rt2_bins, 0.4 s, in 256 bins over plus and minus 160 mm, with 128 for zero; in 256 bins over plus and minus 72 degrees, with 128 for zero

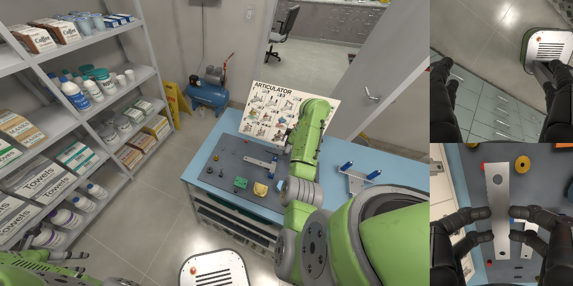R 490 -441 92, 0 0 -100, -82 57 0, 19, tips 18 -19 130, 18 16 130, -18 17 130, -18 -18 130. L 202 462 87, 0 0 -100, 0 -100 0, 126, tips 18 74 147, 18 -74 147, -18 -74 147, -18 74 147. Base. Head -10 50. Camera 108 -14 700, 63 -11 -77, -17 -98 0

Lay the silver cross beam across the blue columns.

0 97 59 133 128 128 127 247 128 128 128 128 128 128 128 128 128 128 128 128 128 128 128 128 128 128 0 128 128 128 128 128 128 128 128 128 128 128 128 128 128 128 128 128
